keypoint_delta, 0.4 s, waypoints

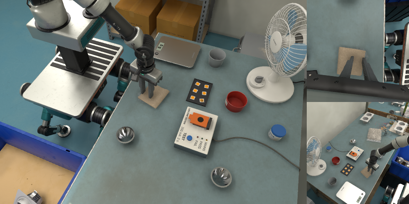R -34 873 640, 0 100 0, -82 0 57, 32. Camera 890, -1 83 56, 100 1 0

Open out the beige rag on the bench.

R499502501498500501505500495
